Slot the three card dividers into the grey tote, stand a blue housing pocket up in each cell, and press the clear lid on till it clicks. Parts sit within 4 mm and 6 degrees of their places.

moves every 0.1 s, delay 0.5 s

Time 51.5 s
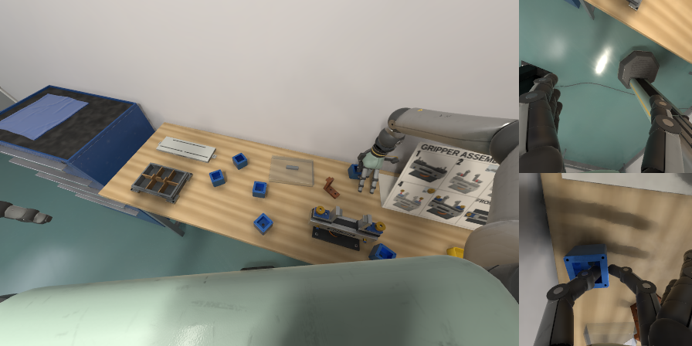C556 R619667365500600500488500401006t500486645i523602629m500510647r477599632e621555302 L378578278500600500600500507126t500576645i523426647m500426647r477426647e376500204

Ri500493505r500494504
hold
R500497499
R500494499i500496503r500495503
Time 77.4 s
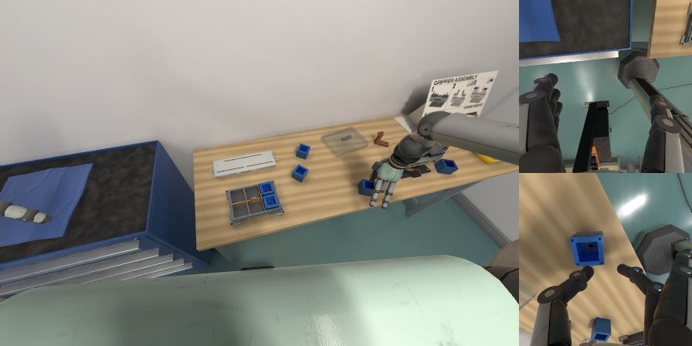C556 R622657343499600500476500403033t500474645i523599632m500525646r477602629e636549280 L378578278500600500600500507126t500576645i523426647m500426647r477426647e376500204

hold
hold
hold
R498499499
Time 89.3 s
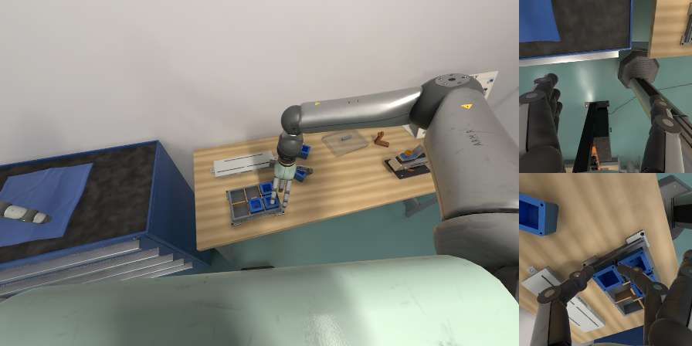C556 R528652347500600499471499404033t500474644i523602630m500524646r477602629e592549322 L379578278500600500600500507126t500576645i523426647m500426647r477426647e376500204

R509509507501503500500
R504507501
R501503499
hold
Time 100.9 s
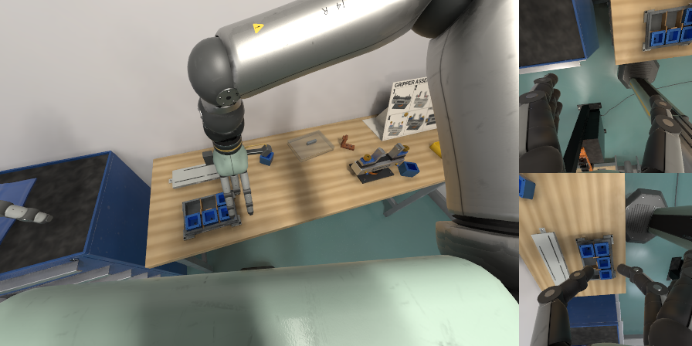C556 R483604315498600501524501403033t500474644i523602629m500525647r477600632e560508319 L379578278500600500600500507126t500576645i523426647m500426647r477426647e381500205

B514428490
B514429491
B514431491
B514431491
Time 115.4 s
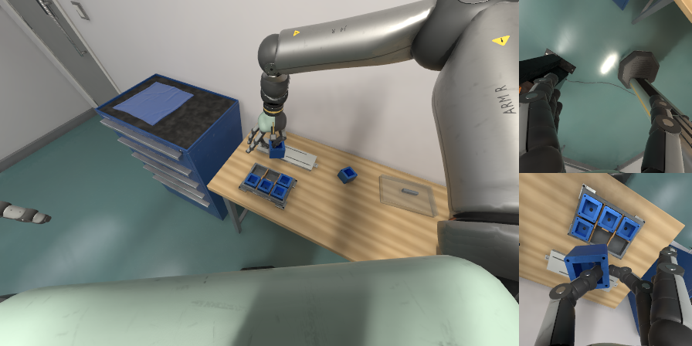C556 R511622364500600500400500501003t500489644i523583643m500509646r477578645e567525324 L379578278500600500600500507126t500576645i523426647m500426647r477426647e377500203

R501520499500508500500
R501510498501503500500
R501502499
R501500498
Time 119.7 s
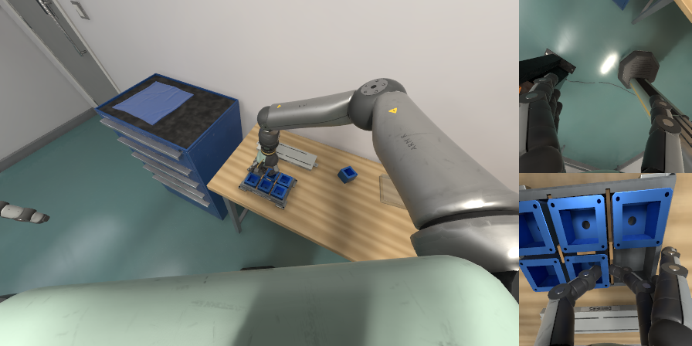C556 R510665365500600499411501546007t500486645i523584643m500512647r477578645e560553328 L379577278500600500600500507126t500576645i523426647m500426647r477426647e377499204

R516480499500497500500t500493500i500509493m500507500r500514491e514483500
R526482499500493500500i500505495m500503500r500509493e521483498
R539487499500489500500i500505496e531484496
R549489499500486501500r500503497e538485493
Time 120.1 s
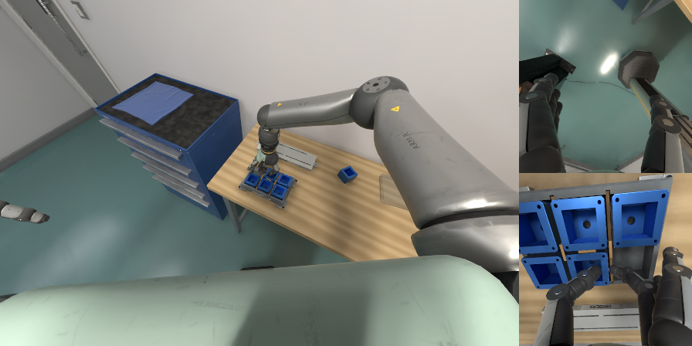C556 R509662365500600500411501546016t500482645i523589640m500516647r477584642e562550328 L379577278500600500600500507126t500576645i523426647m500426647r477426647e377499203

R558492498500484500500e542486490
R563494497500483500500i500503497
R564496498500482500500e546497484
R564498499499482500500i500503497e545504482
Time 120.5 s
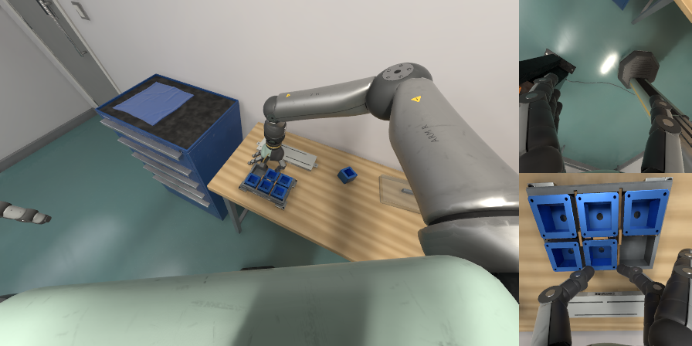C556 R518654365500600500408500539032t500474645i523599633m500524647r477600632e572543327 L379578278500600500600500507126t500576645i523426647m500426647r477426647e377499204

R563499499499483500500e540506481
R564499499500482500500r500504496e539509479
R562501499500482500500e536508478
R564504498500482499500e532509478
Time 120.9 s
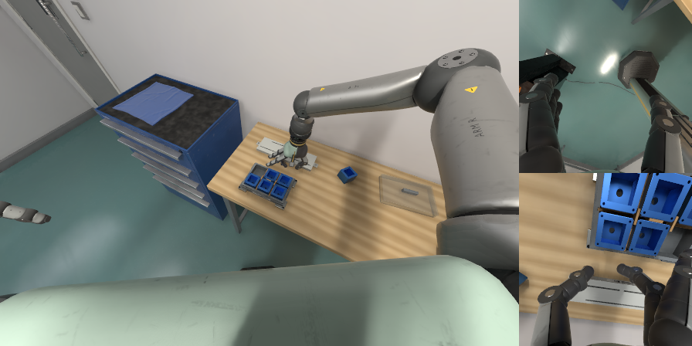C556 R543652365500600500401500515033t500474645i523600631m500524647r477600632e592539321 L379578278500600500600500507126t500576645i523426647m500426647r477426647e377500203

R560505498500483499500e525508481
R555506498500485500500e521509483
R543509498500489500500e514512488
R531511498500492500500
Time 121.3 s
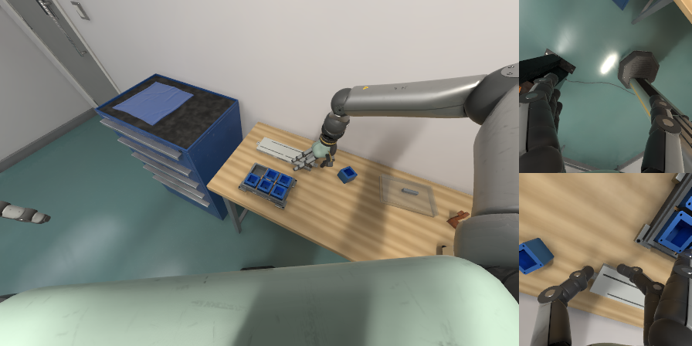C556 R570652364500600500401499488033t500474645i523600631m500524647r477600632e610542311 L379578278500600500600500507126t500576645i523426647m500426647r477426647e376500204

R516510499
R507507499
R501503499501500499500
R500501499
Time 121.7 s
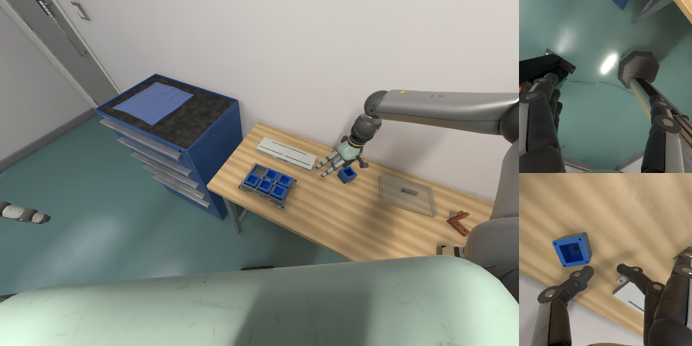C556 R597655364500600499407499464033t500474645i523600631m500524647r477600631e619547304 L378578278500600500600500507126t500576645i523426647m500426647r477426647e376500204

hold
hold
hold
hold
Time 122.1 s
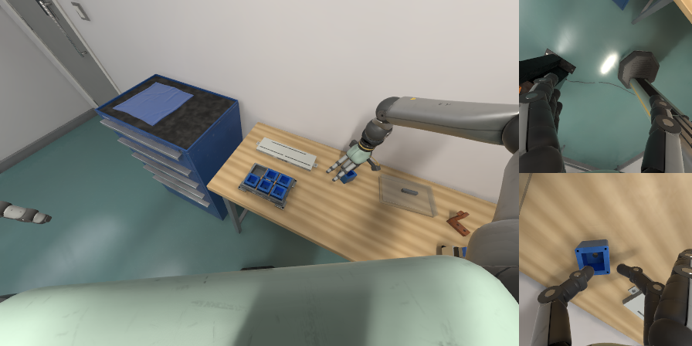C556 R601659364500600499408499461033t500474645i523600631m500524647r477600631e620548303 L379578278500600500600500507126t500576645i523426647m500426647r477426647e376500204

R499499499
R498499499
hold
hold
hold
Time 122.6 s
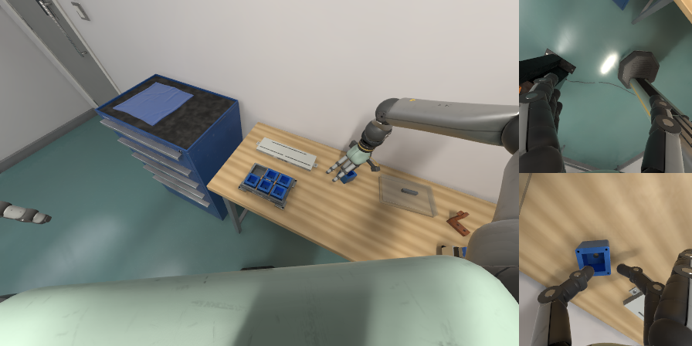C556 R601659364500600500408500461033t500474645i523600631m500524647r477600631e620548303 L379578278500600500600500507126t500576645i523426647m500426647r477426647e376500204

R499505498t500503500i500502498m500496500r500503498
R498511498t500505500m500495500
R498514499m500495500
R498515499t500505500m500495500
R499513499t500505500m500495500
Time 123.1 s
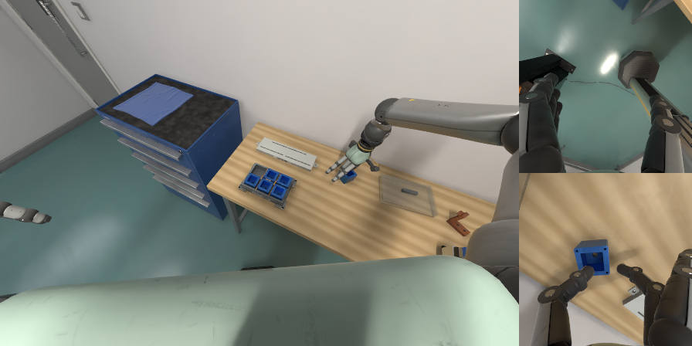C556 R601659364500600500408500461033t500474645i523600631m500524647r477600631e620548303 L379578278500600500600500507126t500576645i523426647m500426647r477426647e376500204

R500508499500500500500m500495500
R500504499t500504500m500495500
Rt500504500m500495500
Rt500504500m500495500
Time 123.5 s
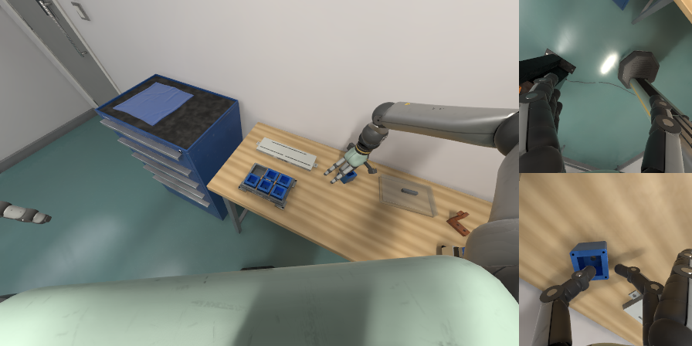C556 R600664364500600500408500461024t500478645i523600632m500520647r477602630e619552304 L379578278500600500600500507126t500576645i523426647m500426647r477426647e376500204

Rt500504500m500494500
Rt500499500m500494500
Rt500499500m500494500
Rt500508497i500502498m500488494r500499501
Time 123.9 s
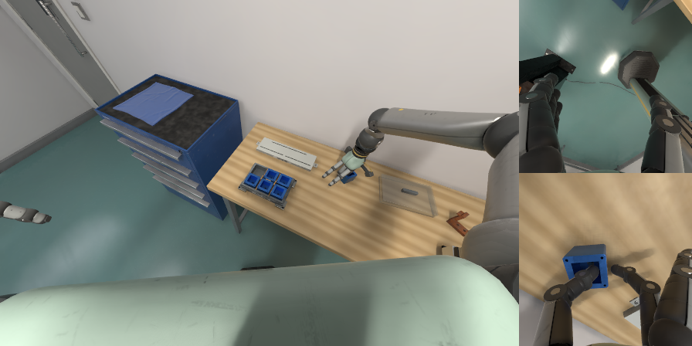C556 R600668364500600500408500461014t500482645i523600632m500514647r477602629e618553305 L379578278500600500600500507126t500576645i523426647m500426647r477426647e376500204

Rt500522490i500499500m500471482r500494505
Rt500532481i500496503m500459467
Rt500532480i500495504m500458465r500494505
Rt500532481i500496503m500457465r500494505
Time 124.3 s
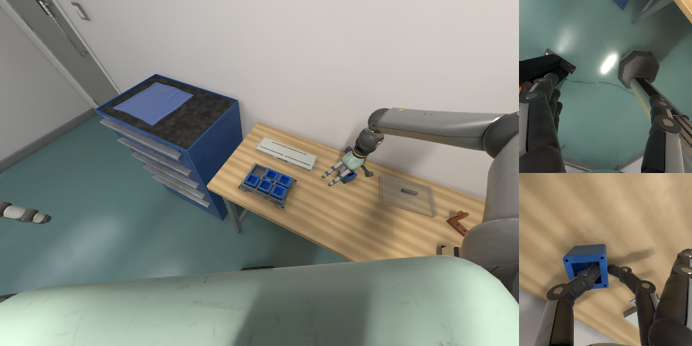C556 R600667364500600500408500461006t500484645i523600632m500508647r477602629e618553305 L379578278500600500600500507126t500576645i523426647m500426647r477426647e376500204

R500497499i500497502r500494505
R500493499r500493505
R499487499i500499500
R497480500500501500500
R493473500500502500500r500496502
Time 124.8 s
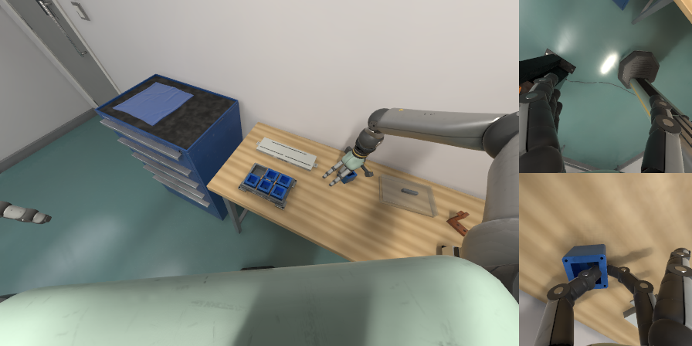C556 R600668364500600500408500461003t500487644i523592638m500507646r477596635e618553305 L379578278500600500600500507126t500576645i523426647m500426647r477426647e376500204

R485471501500505500500
R476473501500507500500i500504497r500496502e494487505
R466474502500509500500r500495502e488487510
R457476502500511499500
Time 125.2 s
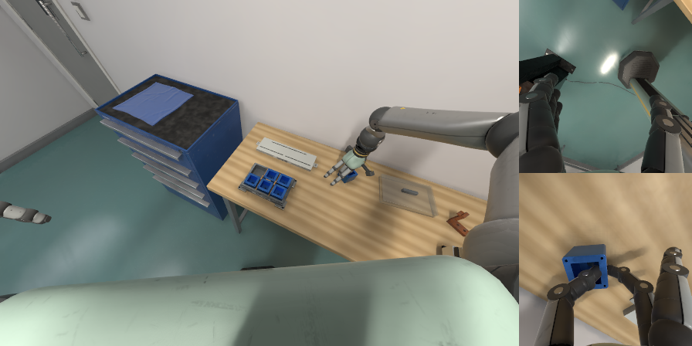C556 R599663364500600500408500461003t500487644i523585642m500507646r477589640e619551304 L379578278500600500600500507126t500576645i523426647m500426647r477426647e376500203

R449481503500513499500r500495502
R445487504500514500500r500496502
R441491504500514500500
R439494504500514500500e463502524
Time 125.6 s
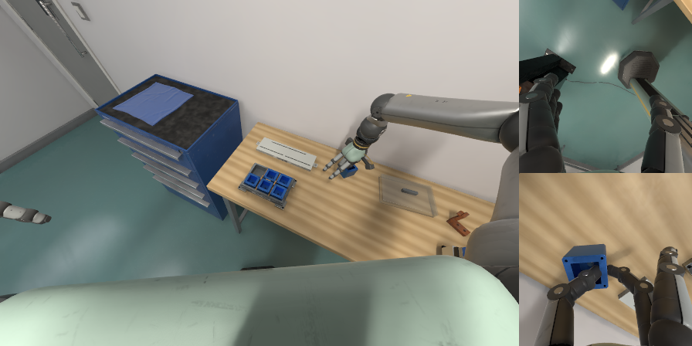C556 R592653365499600500405499469003t500487644i523584643m500507646r477585642e617545305 L378578278500600500600500507126t500576645i523426647m500426647r477426647e376500204

R438496503500515500500e458501524
R439496503500515500500
R440497504500514500500e454501520
R440499505500514500500e448500518
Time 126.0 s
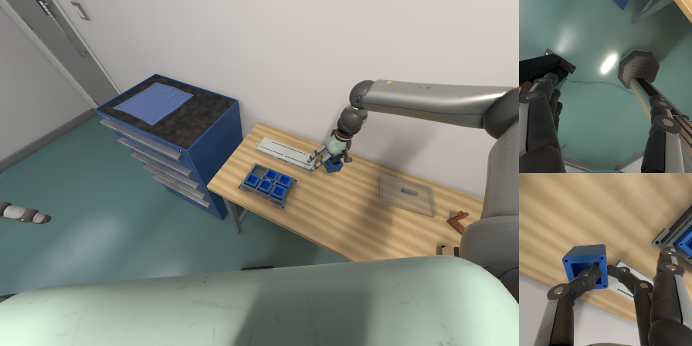C556 R566646367500600500400500490003t500487644i523584643m500507646r477579645e607545313 L379578278500600500600500507126t500576645i523426647m500426647r477426647e376500204

R440499505500515500500e446501515
R440500503500515500500e446505512
R440501502501514501500e446505507
R445503502501513500500e444504504 Le499500503
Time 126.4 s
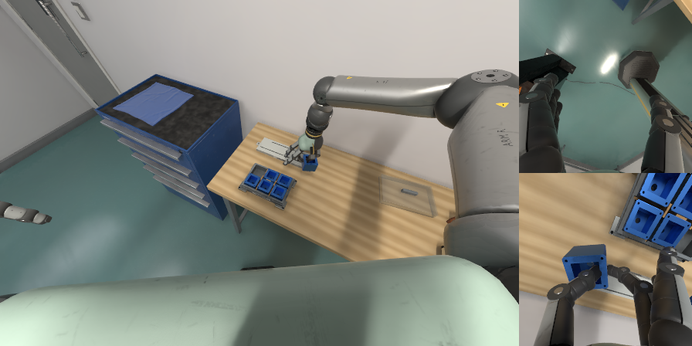C556 R539646369500600499401500513003t500487644i523584643m500507646r477578645e589546323 L379578278500600500600500507126t500576645i523426647m500426647r477426647e376500203

R452506503500511500500e446509501
R462509504501508501500e456511498
R476517501
R490516501501501500500
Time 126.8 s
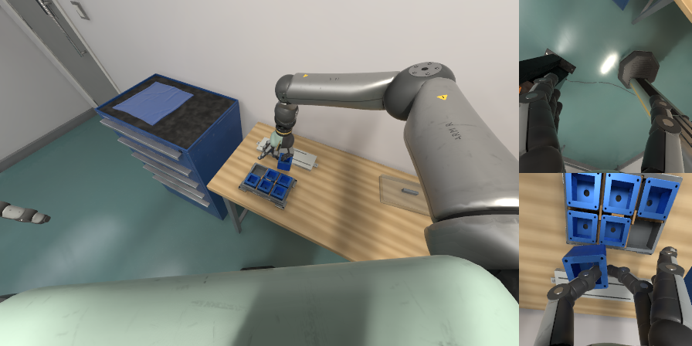C556 R516645371500600499405500532003t500487644i523584643m500507646r477578645e566547328 L379578278500600500600500507126t500576645i523426647m500426647r477426647e377500203

R498514499
R501507499500500500500
R502503499
hold
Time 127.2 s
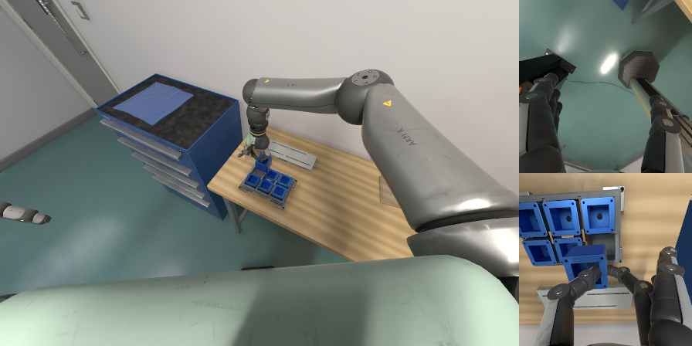C556 R496652373499600500411500546002t500487644i523584643m500507646r477578645e548553327 L379579278500600500600500507126t500576645i523426647m500426647r477426647e377500203

R500498498
hold
hold
hold
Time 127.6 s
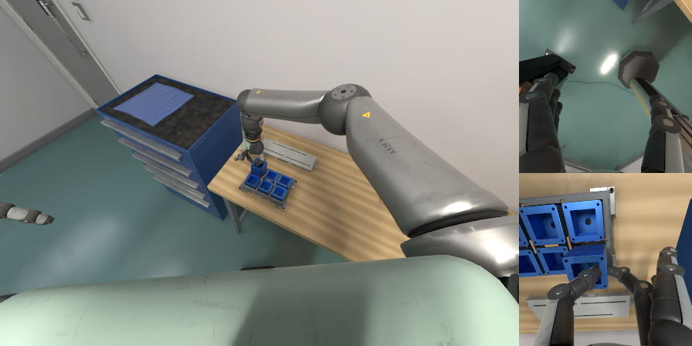C556 R494657373500600500411500546003t500487644i523584643m500507646r477578645e545556327 L379579278500600500600500507126t500576645i523426647m500426647r477426647e376500203

R503498499
R503498498
hold
hold
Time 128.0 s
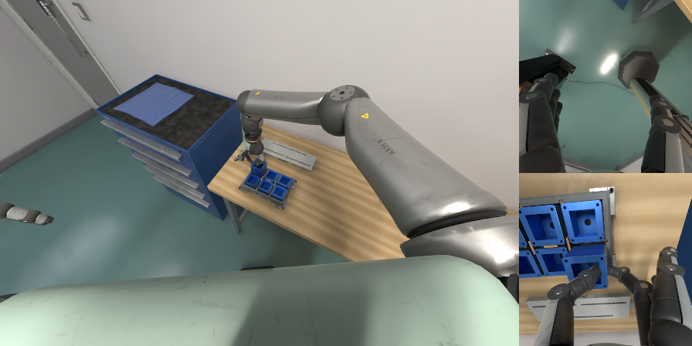C556 R494657373500600500411500546003t500487644i523584643m500507646r477578645e545556327 L379579278500600500600500507126t500576645i523426647m500426647r477426647e376500203

hold
R502500499
R502503498
R501506498
R501506498
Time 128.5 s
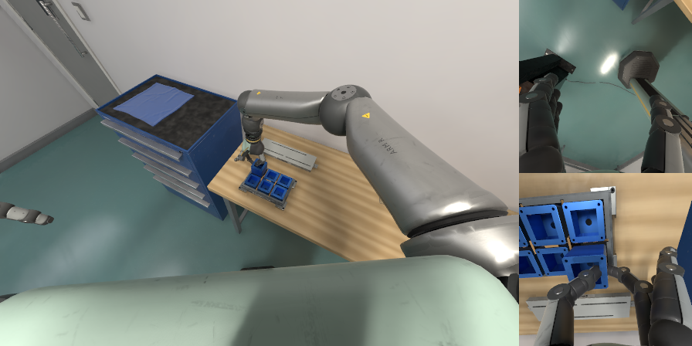C556 R495657373500600500411500546003t500487644i523584643m500507646r477578645e545556327 L379579278500600500600500507126t500576645i523426647m500426647r477426647e376500203

R501505498
R502503498
hold
hold
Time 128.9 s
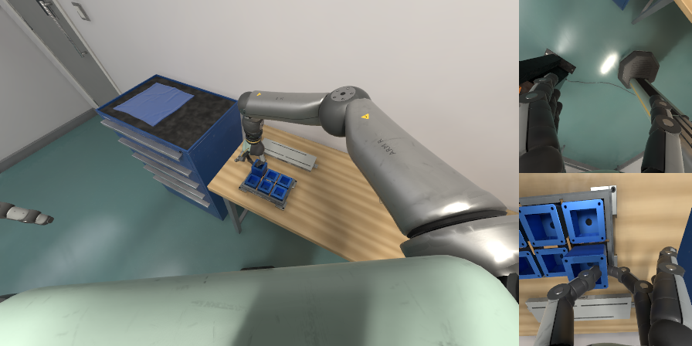C556 R495659373500600500411500546003t500487644i523584643m500507646r477578645e545557327 L379579278500600500600500507126t500576645i523426647m500426647r477426647e376500203

R501498499
hold
R501499498
R501503499501501500500
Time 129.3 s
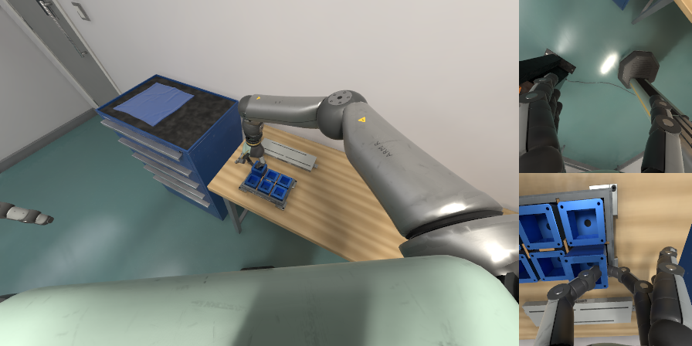C556 R495661373500600500411500546003t500487644i523584643m500507646r477578645e545558326 L379579278500600500600500507126t500576645i523426647m500426647r477426647e376500203

R501506499
R501508499501500500500
R501509499
R501507498
R501504498
R501502499
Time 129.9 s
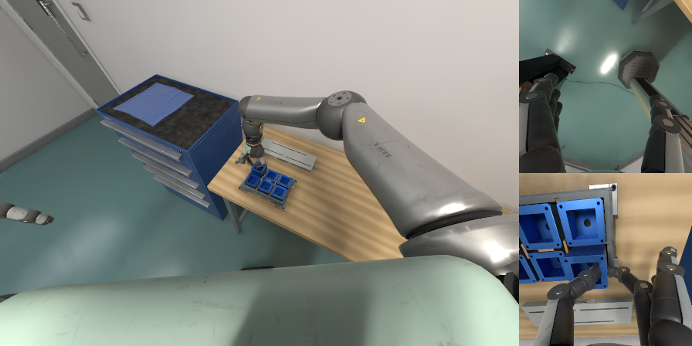C556 R495663373500600501412499547003t500487644i523584643m500507646r477578645e544560326 L379579278500600500600500507126t500576645i523426647m500426647r477426647e376500203

R501501499
hold
hold
R501501498t500517492i500503498m500475485
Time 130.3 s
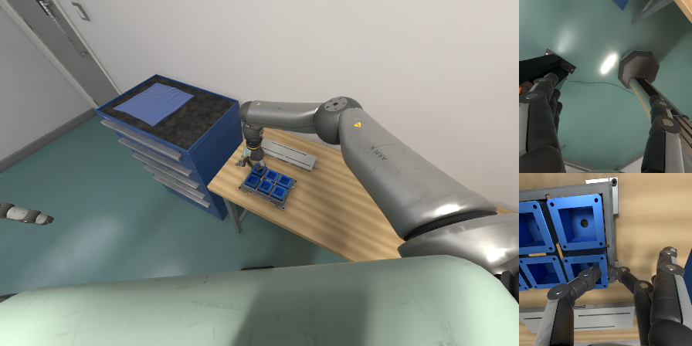C556 R495666373500600501411499546003t500487644i523584643m500507646r477578645e544562326 L379579278500600500600500507126t500576645i523426647m500426647r477426647e376500203

Rt500499500i500501500m500499500
Rm500501500
R501500498
R500499499t500501499m500501500
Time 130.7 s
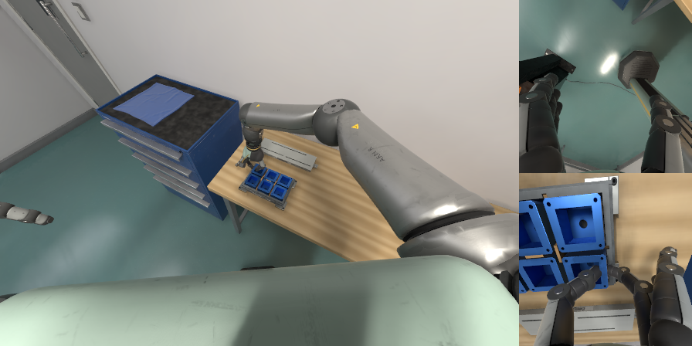C556 R494667373499600501411499546003t500487644i523584643m500507646r477578645e543563326 L379579278500600500600500507126t500576645i523426647m500426647r477426647e376500204

R500498499t500500499m500502500r500502499
R501495499t500496499i500504497m500507500r500506497
R502491498t500491500i500511493m500514500r500514492
R502484498t500486500m500514500r500516490
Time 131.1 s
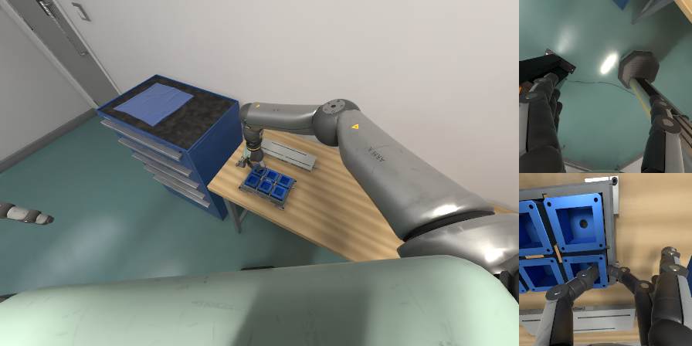C556 R494667373500600501411499546007t500484645i523584643m500508646r477578645e543563326 L379579278500600500600500507126t500576645i523426647m500426647r477426647e376500204

R502479498t500486501i500511492m500513501r500516490
R501476499t500492500i500508493r500512492
R501478499t500497500i500507494r500507494
R501485499t500501500i500505495m500502500r500503497
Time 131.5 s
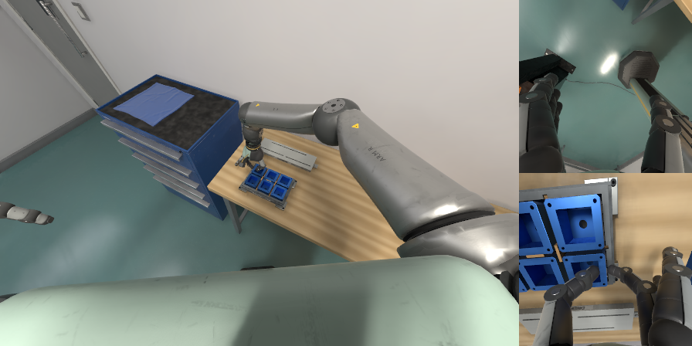C556 R494665373500600501411499546016t500480644i523588641m500514646r477584642e544561326 L379579278500600500600500507126t500576645i523426647m500426647r477426647e376500203

R501491499t500502500
Ri500502498r500502498
hold
hold
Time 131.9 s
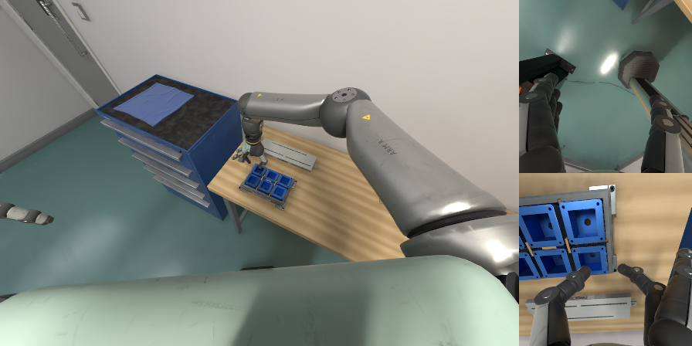C556 R494656373500600501411499546040t500469645i523599632m500526647r477600632e546556327 L379579278500600500600500507126t500576645i523426647m500426647r477426647e376500204

hold
R501499498 B500499500
B500492496
B499482490
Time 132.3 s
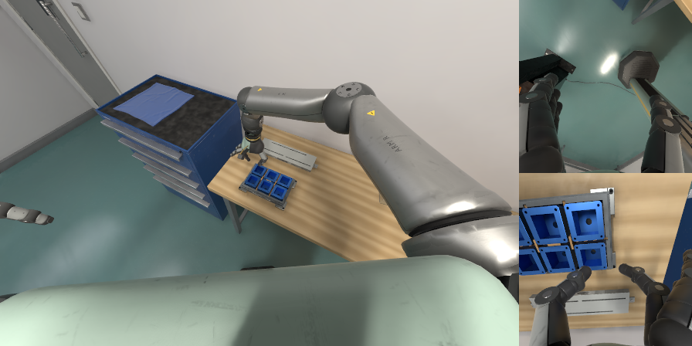C556 R494654373500600501411499546039t500470645i523602629m500527647r477602629e547555327 L379579278500600500600500507126t500576645i523426647m500426647r477426647e376500204

R504499500500500501500 B498478488
B499485493
R503499498
hold
hold
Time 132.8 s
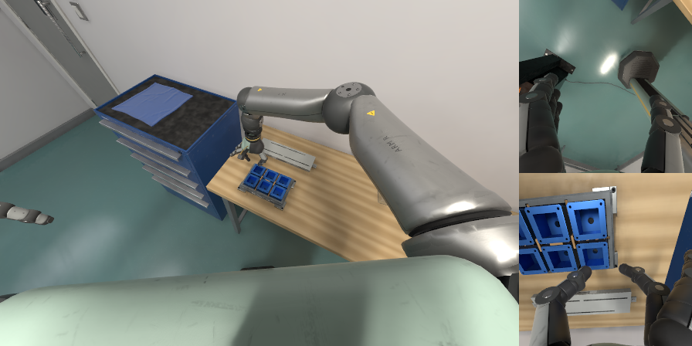C556 R496654373500600501411500546039t500470645i523602629m500527647r477603629e550555327 L380580278501600500600499507126t500576645i523426647m500426647r477426647e379500204

hold
hold
hold
hold
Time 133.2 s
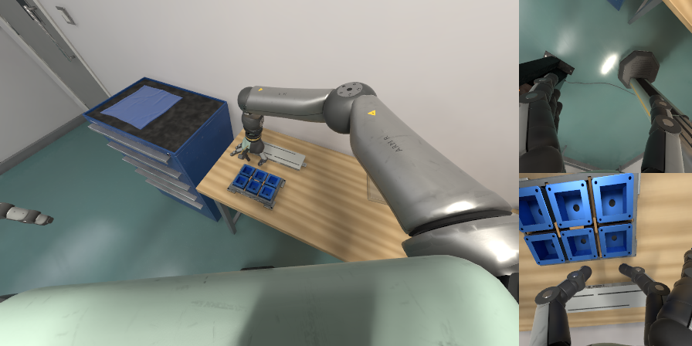C556 R493654373499600501411498546039t500470645i523602629m500527647r477603629e544555327 L378578278500600500600501507126t500576645i523426647m500426647r477426647e374500203

hold
hold
R501495498
R507491498500499500500
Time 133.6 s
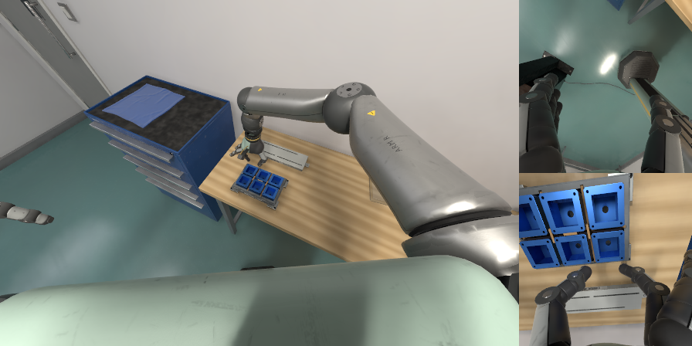C556 R495654373499600501411499546039t500470645i523602629m500527647r477603629e547555327 L379579278500600500600500507126t500576645i523426647m500426647r477426647e376500204

R521487497500497500500
R535486494500494500500
R549487492500489501500
R558491490499484501500
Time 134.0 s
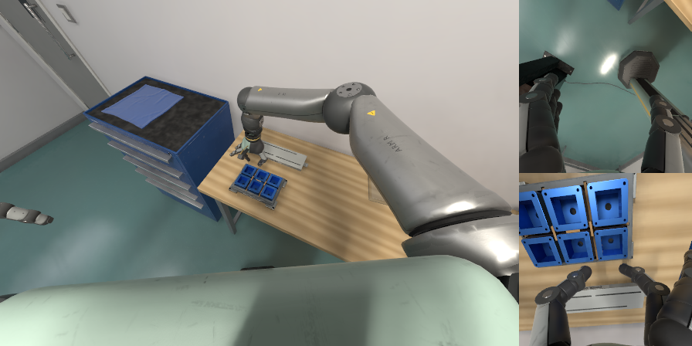C556 R495654373499600501411499546039t500470645i523602629m500527647r477603629e548554327 L379579278500600500600500507126t500576645i523426647m500426647r477426647e376500203

R561493489499481500500e553485493
R562495489499479499500
R563497489499479500500
R566499488499480500500
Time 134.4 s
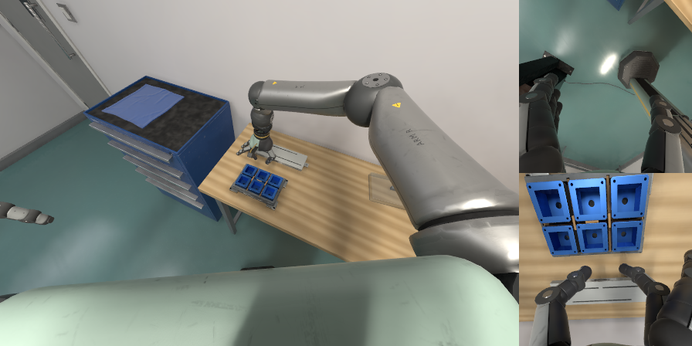C556 R508648371499600501407499537039t500470645i523602629m500527647r477603629e564549328 L379579278500600500600500507126t500576645i523426647m500426647r477426647e377500203

R566500487499480500500e547490479
R566500487499480500500
R565500488499480500500
R565500488499479500500
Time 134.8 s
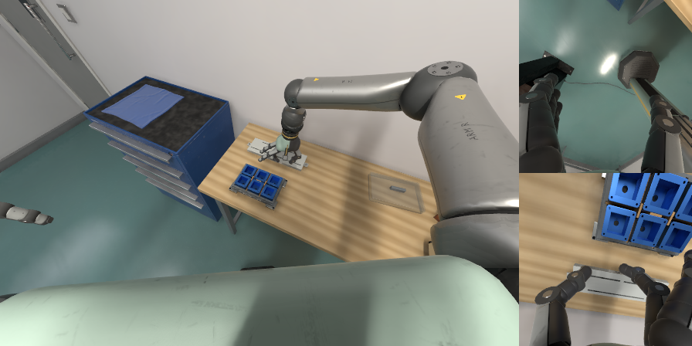C556 R535646366499600500400499507039t500470645i523602629m500527647r477603629e588544323 L379579278500600500600500507126t500576645i523426647m500426647r477426647e376500204

R564499490499479500500
R562499491500480500500
R564500491500480500500
R565500491499479500500e525506475
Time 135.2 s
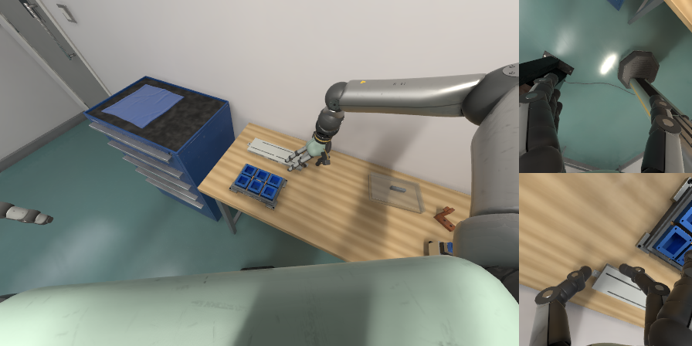C556 R563646361499600499403498477039t500470645i523602629m500527647r477603629e607540313 L379579278500600500600500507126t500576645i523426647m500426647r477426647e376500204

R564500490499479500500e523510475
R566500487500479500500
R565501487500480501500
R565501488500480501500
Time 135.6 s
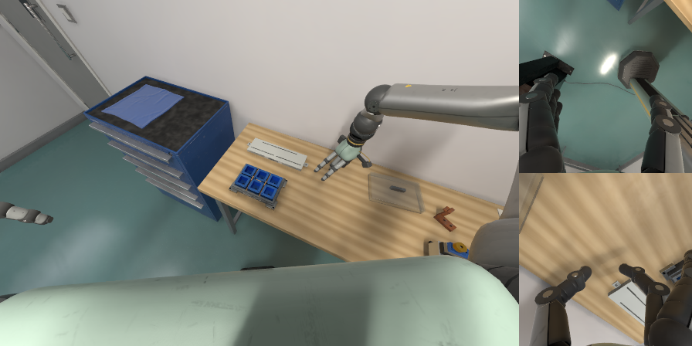C556 R591646357499600498414498448039t500470645i523602629m500527647r477603629e622540300 L379579278500600500600500507126t500576645i523426647m500426647r477426647e376500204

R563505487499479500500
R561508487500480500500e505512492
R555511490500482500500e501515498
R550515491500484500500e499514505
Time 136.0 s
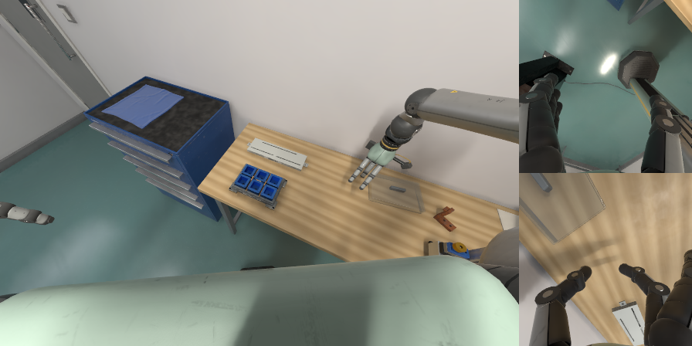C556 R623647352498600496437496422039t500470645i523602629m500527647r477603629e631543289 L378579278500600500600500507126t500576645i523426647m500426647r477426647e375500204

R535519495500489500500e494515510
R522521496500494499500e494515510
R510516498
R503509498
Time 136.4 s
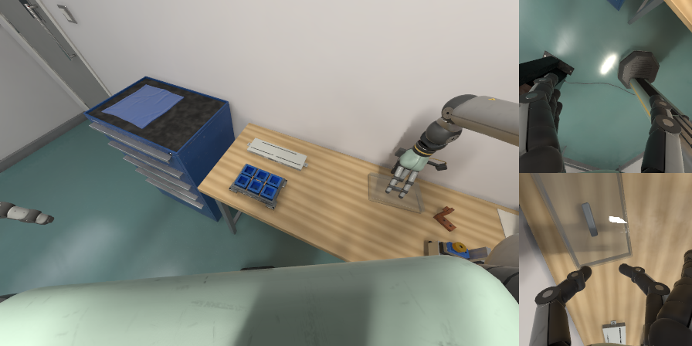C556 R646651348498600495459494409039t500470645i523602629m500527647r477603629e634548285 L378579278500600500600500507126t500576645i523426647m500426647r477426647e375500204

R500504498
hold
hold
hold
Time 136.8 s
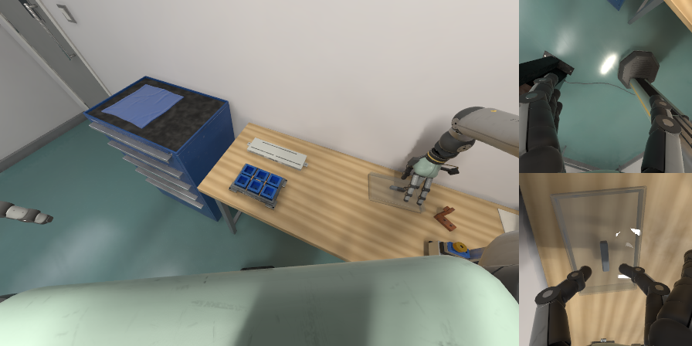C556 R657660346498600494469494405039t500470645i523602629m500527647r477603629e631553289 L378579278500600500600500507126t500576645i523426647m500426647r477426647e375500204

hold
hold
R499499499
R498499499
